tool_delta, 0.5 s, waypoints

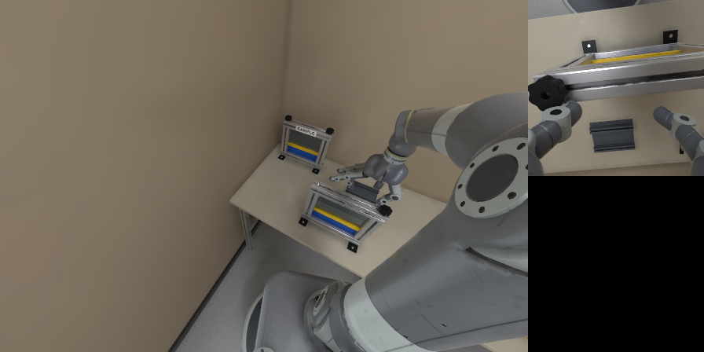R 376 528 374, 0 100 0, -76 0 65, 82, tips 0 -51 175, 30 124 157, 0 54 178, -30 121 160. Base. Camera 821, 0 76 65, 100 0 0

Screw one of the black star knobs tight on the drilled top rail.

R516432500500500470463t500522500m500481500r500503497 B500500500
